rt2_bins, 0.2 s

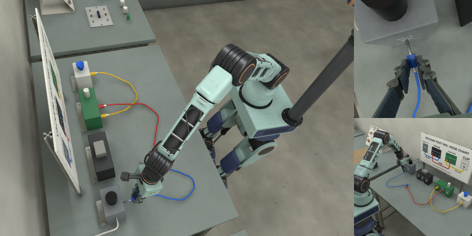R 593 288 67, 26 3 -97, 11 -99 0, 16. Camera 641 589 1061, -24 -52 -82, -96 24 13

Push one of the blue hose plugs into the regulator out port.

0 131 128 128 128 128 128 255
